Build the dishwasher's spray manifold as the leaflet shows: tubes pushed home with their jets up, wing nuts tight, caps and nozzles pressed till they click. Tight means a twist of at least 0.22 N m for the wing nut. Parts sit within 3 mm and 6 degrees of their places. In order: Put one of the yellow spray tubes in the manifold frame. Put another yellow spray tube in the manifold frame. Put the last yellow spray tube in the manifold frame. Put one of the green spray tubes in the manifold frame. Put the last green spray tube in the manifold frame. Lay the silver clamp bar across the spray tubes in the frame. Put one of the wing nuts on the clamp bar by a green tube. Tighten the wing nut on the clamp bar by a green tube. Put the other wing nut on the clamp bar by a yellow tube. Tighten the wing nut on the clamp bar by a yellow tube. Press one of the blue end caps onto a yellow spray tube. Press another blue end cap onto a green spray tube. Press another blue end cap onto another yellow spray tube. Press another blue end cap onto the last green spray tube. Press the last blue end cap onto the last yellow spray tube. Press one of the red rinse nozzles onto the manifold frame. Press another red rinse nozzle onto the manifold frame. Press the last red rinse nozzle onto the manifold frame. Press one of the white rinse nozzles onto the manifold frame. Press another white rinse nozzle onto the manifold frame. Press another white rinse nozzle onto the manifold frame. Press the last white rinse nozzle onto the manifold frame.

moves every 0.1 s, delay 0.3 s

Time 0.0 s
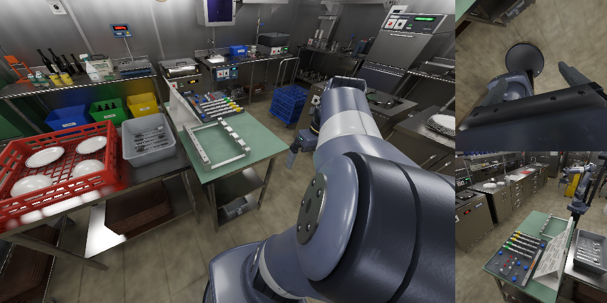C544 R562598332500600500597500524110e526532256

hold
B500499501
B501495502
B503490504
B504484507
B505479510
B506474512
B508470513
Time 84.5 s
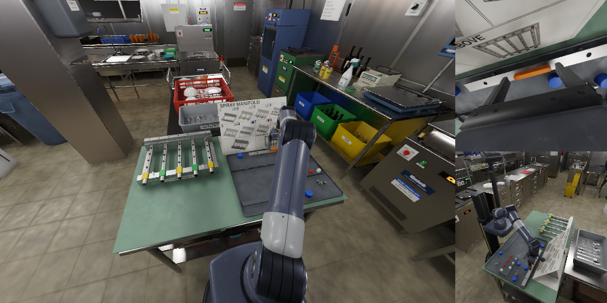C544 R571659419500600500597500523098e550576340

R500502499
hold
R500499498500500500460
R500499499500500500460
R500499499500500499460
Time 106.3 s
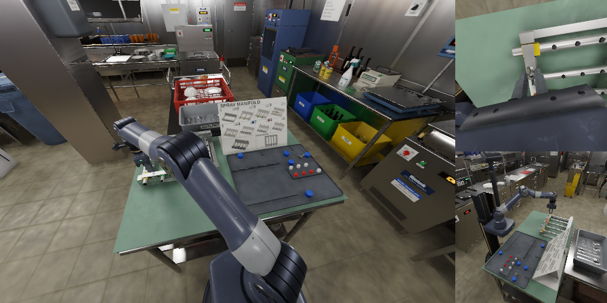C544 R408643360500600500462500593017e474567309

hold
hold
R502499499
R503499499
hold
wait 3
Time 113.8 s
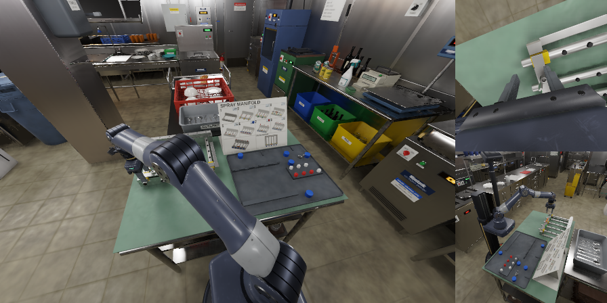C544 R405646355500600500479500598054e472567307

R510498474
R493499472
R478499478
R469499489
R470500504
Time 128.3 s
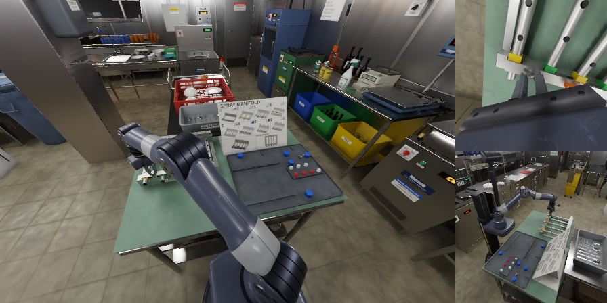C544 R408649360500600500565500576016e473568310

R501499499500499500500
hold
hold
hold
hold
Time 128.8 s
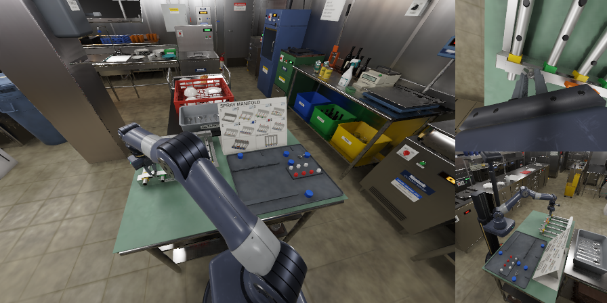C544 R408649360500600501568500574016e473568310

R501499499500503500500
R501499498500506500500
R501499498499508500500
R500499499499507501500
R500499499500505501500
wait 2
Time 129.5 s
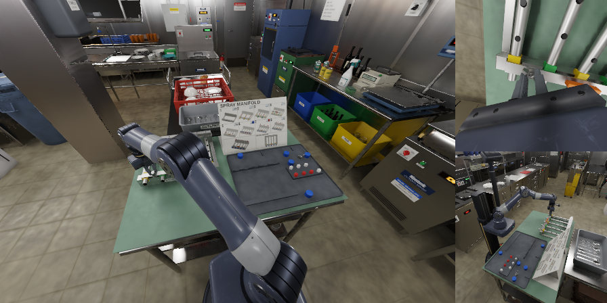C544 R408649360500600501570499571016e473568310

R500499499500502500524
hold
hold
R502499499
R502499499
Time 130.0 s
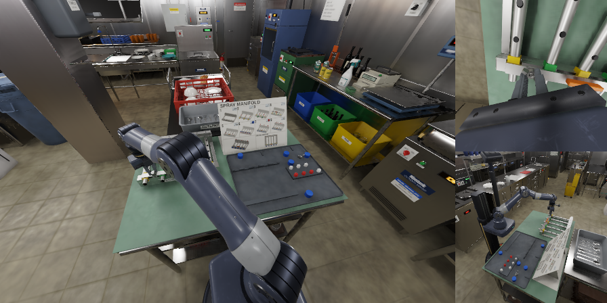C544 R408649360500600500574499567021e473568310

hold
R501497500
R502487500
R504477500500500501490
R510474501500502501500
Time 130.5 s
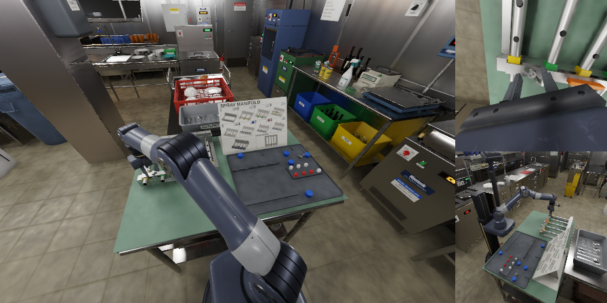C544 R408649360500600500575500566040e473568310

R518478503500505500500
R532487506500510500500
R545496509500513500500
R556500512499516500500
R562501513499519500500
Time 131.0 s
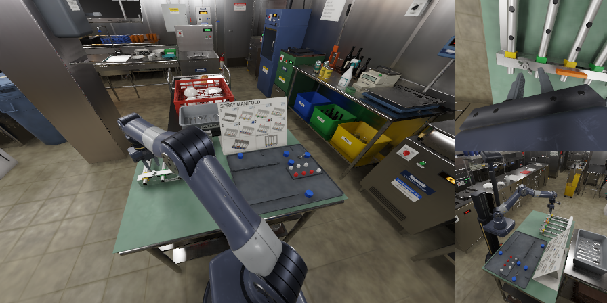C544 R412639361500600500577500564030e477563308

R565501513500519500500
R566502513500519499500
R565502512500519499500
R565502512500519499500
R565502513500520500500
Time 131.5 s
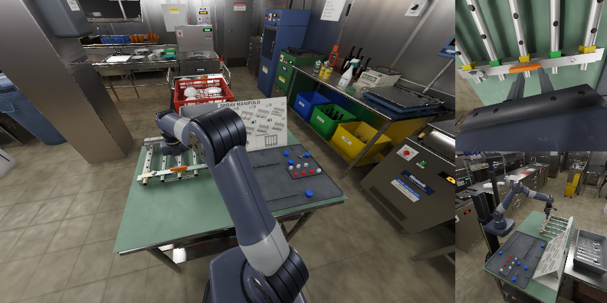C544 R445639369499600500594501534030e494551308

R563503514500519500500
R564503514500519499500
R566503513500519499500
R565502513500519499500
R563502513500519500500
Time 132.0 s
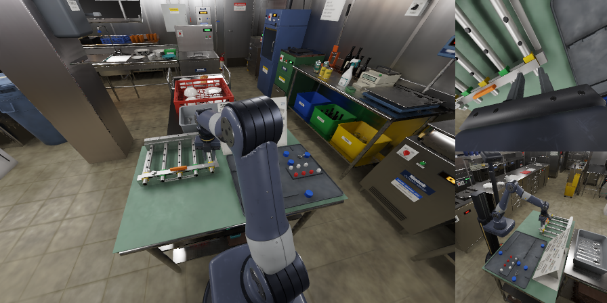C544 R479641377499600500600501498030e510545308

R563503513500519500500
R564503512500519499500
R562503512500519499500
R563503513501519499500
R565503514501519499500
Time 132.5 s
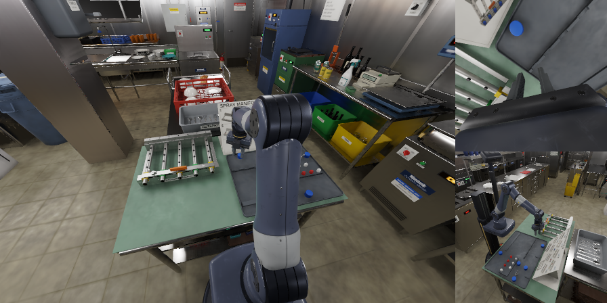C544 R514643385499600499593501462030e523544311

R564503513500519499500
R565503513500519500500
R563503513500519500500
R563502513500519499500
R564503513500519499500
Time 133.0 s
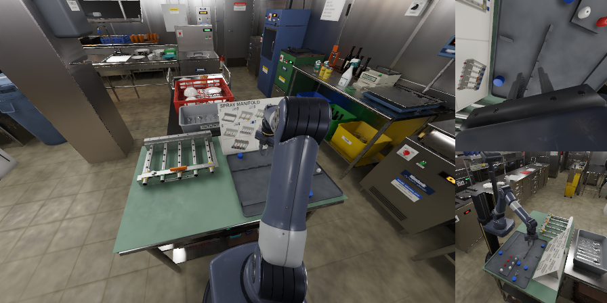C544 R545644392500600500575500434030e537548317

R564503513500519500500
R562503513500518500500
R559503512500517499500
R554504510501516499500
R540508507501512499500
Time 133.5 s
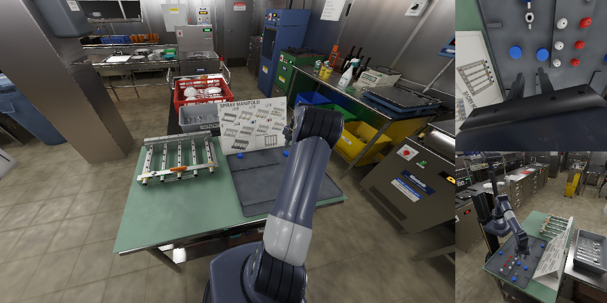C544 R583646401499600499544500410030e553558326

R525513504500508499500
R512516502
R503516500
R499512499
R499508500501500500500
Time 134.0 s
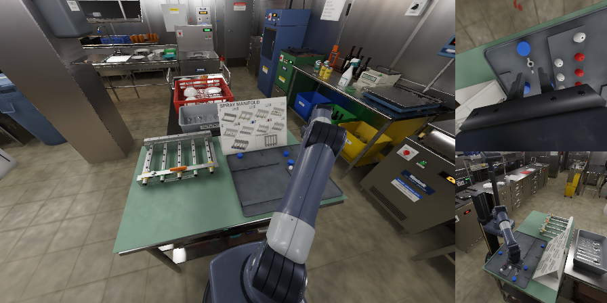C544 R604651405499600499523500403030e566573332

R499505500
R499504499
R499502499
hold
hold
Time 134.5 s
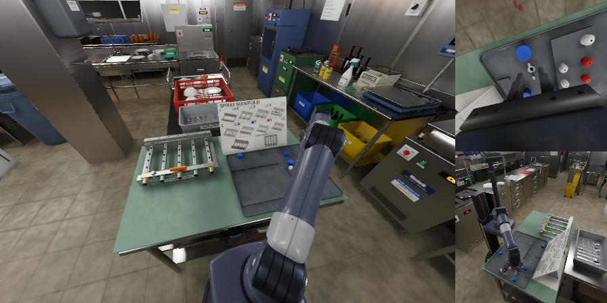C544 R605657406500600500522500403030e567576334

hold
hold
R498499499
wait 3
R498508498
R498516498500499500500
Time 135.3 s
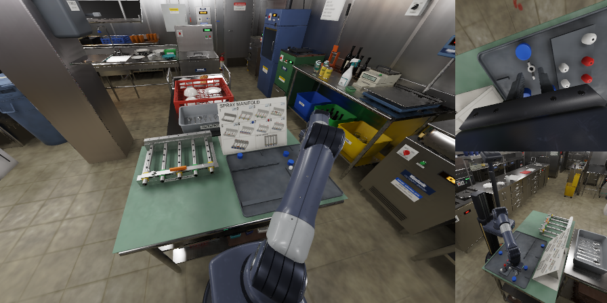C544 R605658406500600500522500403030e567576334

R498517499
R499513499
R499509499
R500506499
hold
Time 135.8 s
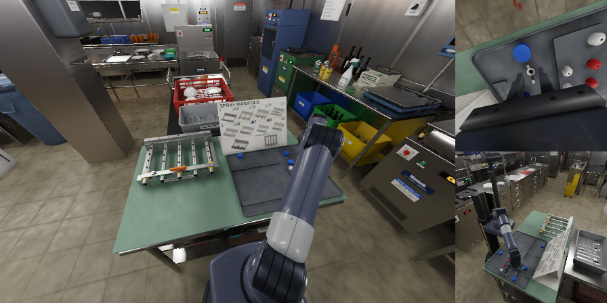C544 R604663405499600500523500403030e567577335

hold
R500499499500500499470
hold
R499499499500500500500
hold
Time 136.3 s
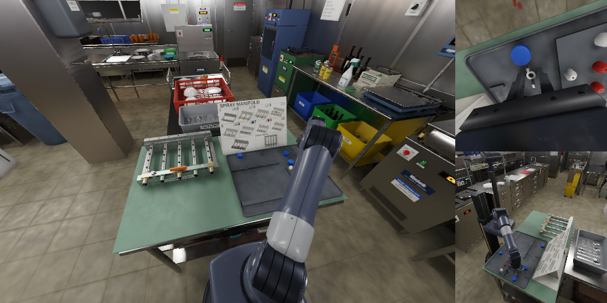C544 R604666405500600500523500403030e567578335

hold
hold
R500488499
R499475499
R497463499500499500500
R493459498500496500500
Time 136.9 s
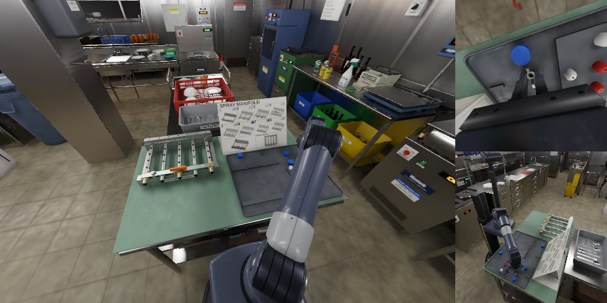C544 R604666405500600500523500403017e567578335

R484463496500490500500
R472473493500484500500
R459484491500476500500
R447491488500469500500
R441495486499465500500
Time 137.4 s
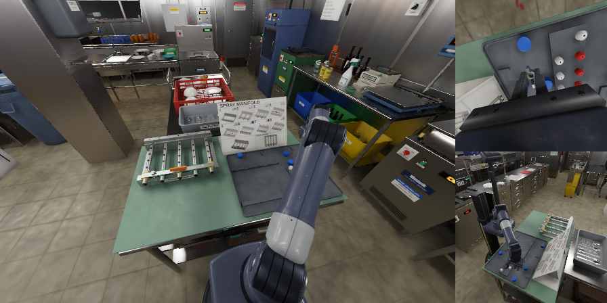C544 R601649405500600500531500405017e564570331

R437495486499462501500
R436495486500462501500
R436496486500462501500
R436497486500461500500
R438497487500462500500
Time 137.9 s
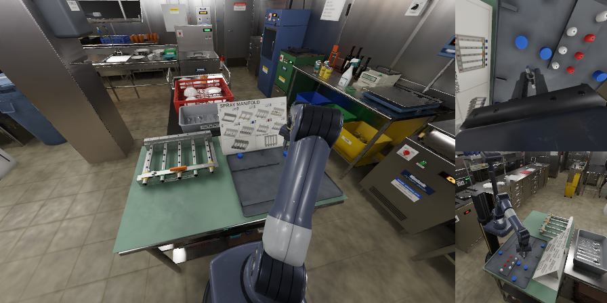C544 R577644399501600500573499432017e549555323

R437496486500462501500
R437496485499463501500
R438496485500463500500
R437496485500462500500
R439496485499462501500
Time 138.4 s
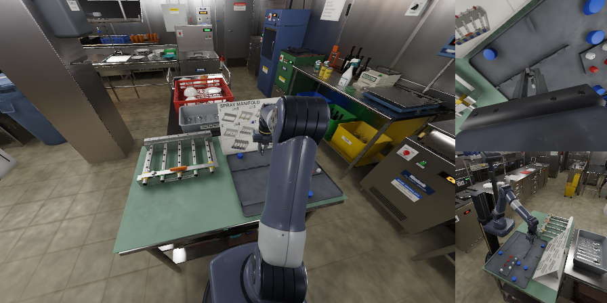C544 R542643392501600500600499498017e534546315

R438496486499462501500
R437497486500462501500
R438497486500463501500
R439497487500463501500
R444498488500465501500
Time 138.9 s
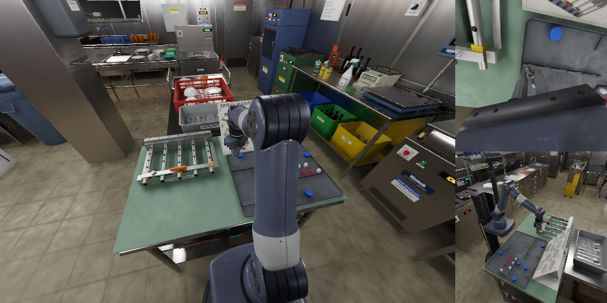C544 R504641383501600500572500570017e521543309

R452499489500470501500
R463499492500478501500
R477501495500486500500
R489504497500492500500
R496505499
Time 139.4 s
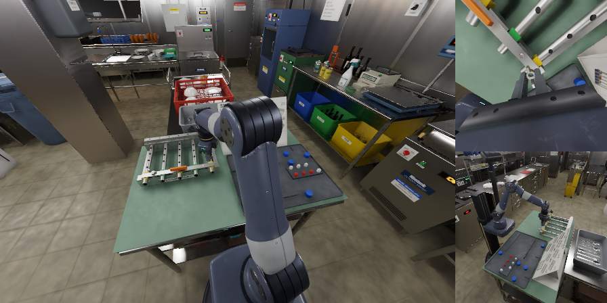C544 R475640376500600500518500598017e509545307

R500505500
R501505500
R502504499
R501502499
hold
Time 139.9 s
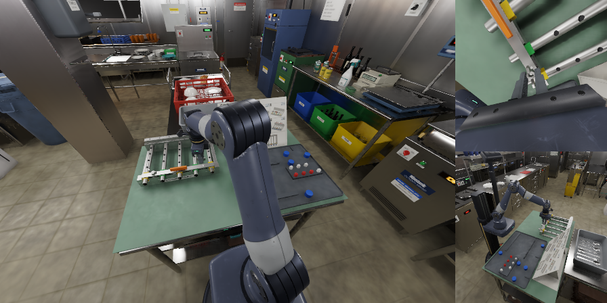C544 R466642374500600500499500600017e505547308

hold
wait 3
R503499500
hold
hold
R501500499
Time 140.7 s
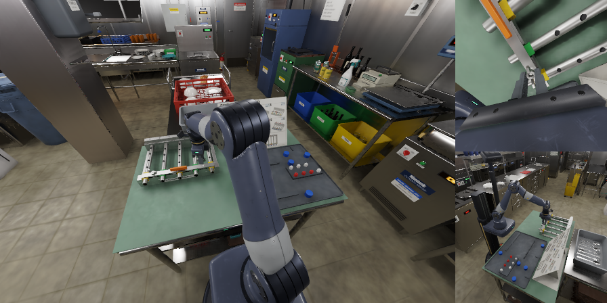C544 R466643374500600500499500600017e505547309

hold
hold
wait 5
R501501499
R502503499
R502504500
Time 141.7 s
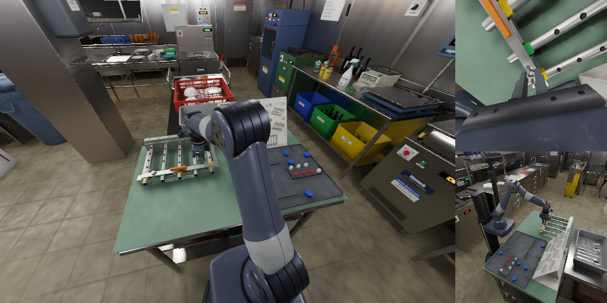C544 R467643374500600500499500600017e505547309

R502504500
R502503499
R502502499
R501502499
R501503499
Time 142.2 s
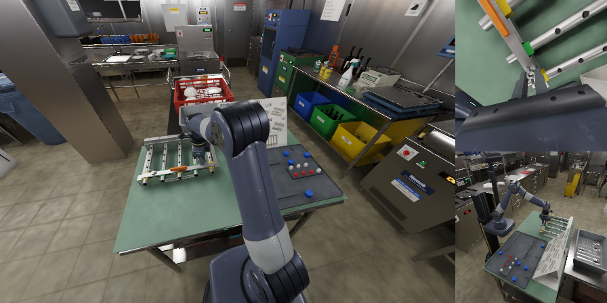C544 R467646374500600500499500600017e505547309

R501503500
R501502500
R501502499
R500503499
R500504499
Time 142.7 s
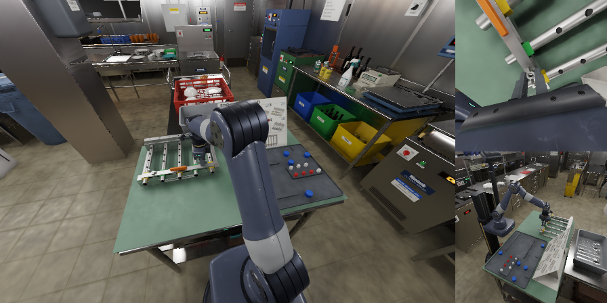C544 R467647374500600500499500600017e504548310

R501503499
R501502499
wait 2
R501502499500511500500
R501502499500524500500
R501502499500535500500
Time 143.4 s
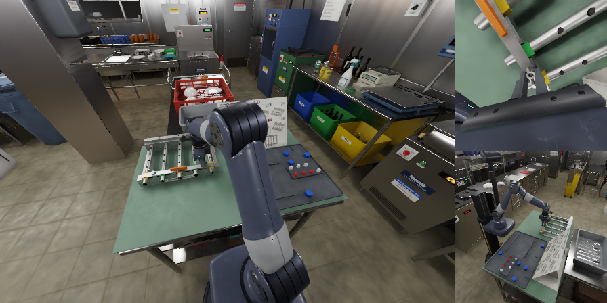C544 R467649374500600500499500600017e504548311

R501502499500544500500
R500502499500550500500
R500502499500555500500
R500502499500556500500
R500502499500555501500
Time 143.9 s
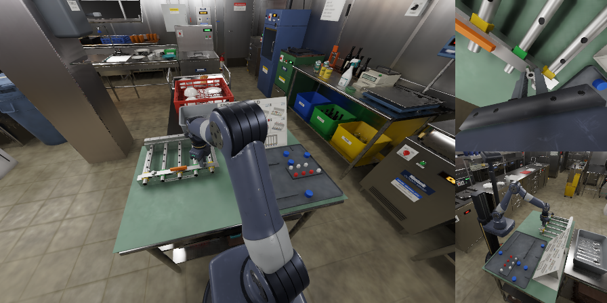C544 R467649374500600500546500589017e504548311

R500502499500552500500
R500502499500546500537
R501502499500528500500
hold
hold
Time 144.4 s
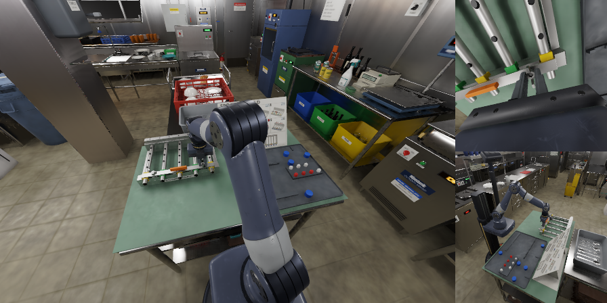C544 R467649374500600500600500509017e504548310

hold
hold
R501499500500498500500
R501498500500487500500
R501497500500475500500
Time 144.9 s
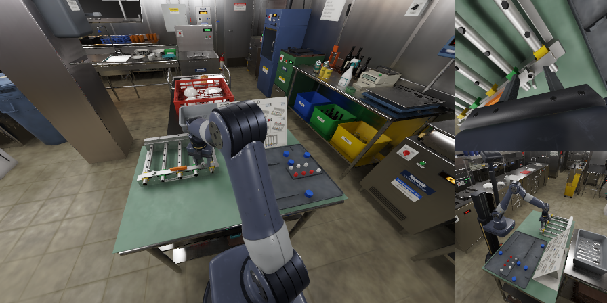C544 R467650374500600500599500484054e504548311

R501496500500463501500
R501496500500455501500
R501496500500452500500
R501495500501451500500
R500496499500450500500
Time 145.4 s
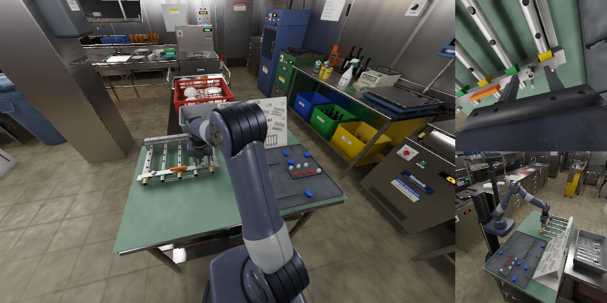C544 R467649374500600500598500519054e504548310

R501498499500452500500
R501499499500459500500
R501499500500468500500
R501499500500482500500
R501500499500494500500
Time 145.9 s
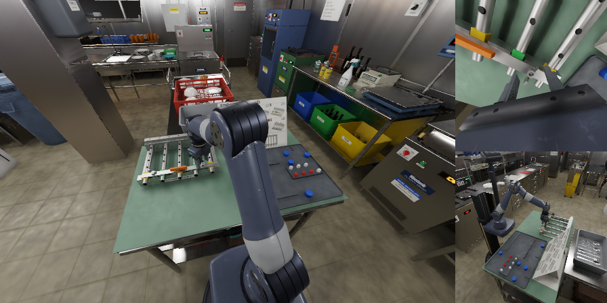C544 R467647374500600500545500589054e504548310

hold
hold
R491497501
R483495506
R486497518
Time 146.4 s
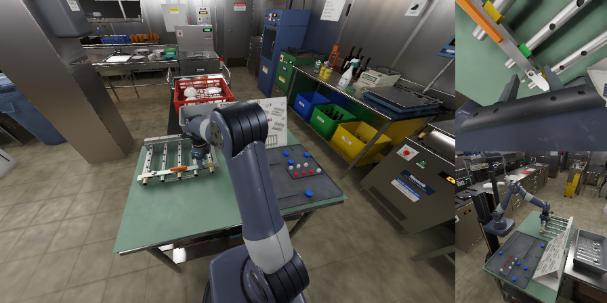C544 R467647374500600500516500599054e504548310

R496500528
R507500529
R515499523
R525498511
R532498499
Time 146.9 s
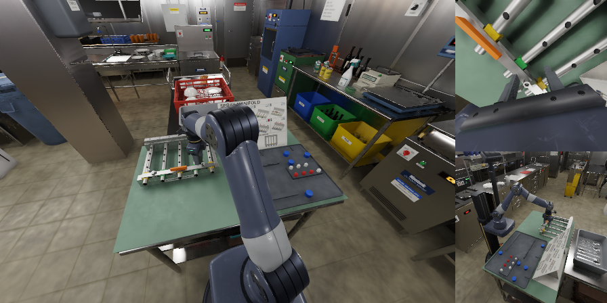C544 R461646380500600500516500599054e501553315

R530498486501500500500
R520499476
R501500472
R485500476
R473500488
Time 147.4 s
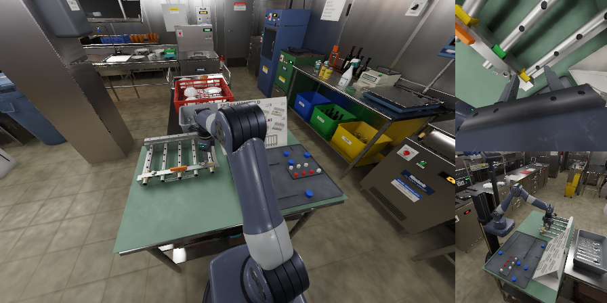C544 R473646385500600500517500599054e506551316

R467499501
R471500515
R483501524
R502501526
R518500522
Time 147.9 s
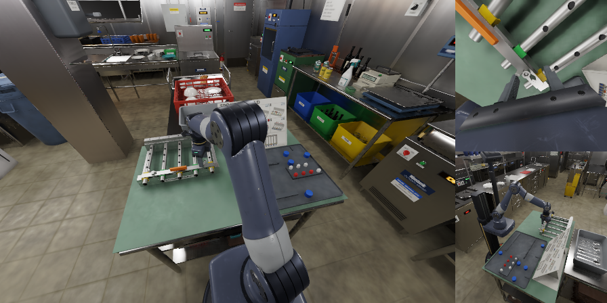C544 R467646377500600500516500599054e503549312

R531500510
R536499497
R530499483
R517499474
R498499472
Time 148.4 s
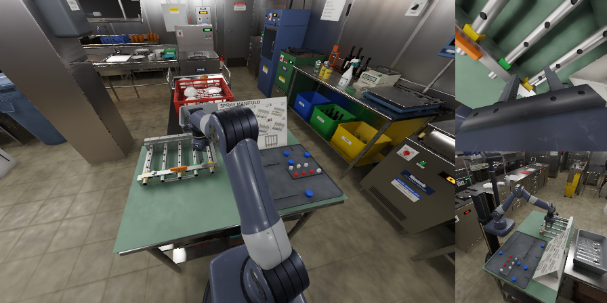C544 R467647388500600500517500599054e503554319

R483499477
R471499490
R467499504
R474499517
R487499525
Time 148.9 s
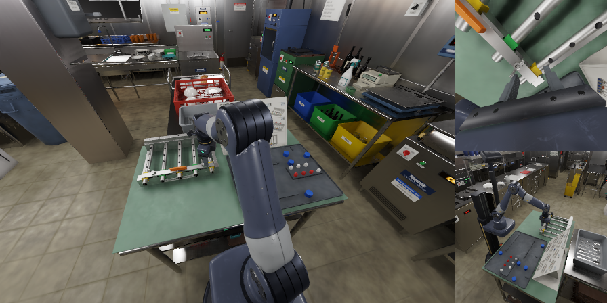C544 R473647378500600501517499599053e506548311

R506499525
R521499520
R532499507
R535499494
R527499481
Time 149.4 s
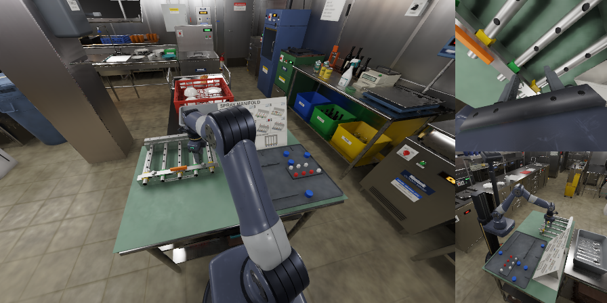C544 R462647385500600500516500599054e501555318

R512499473
R494499473
R480499479
R469500493
R467500507
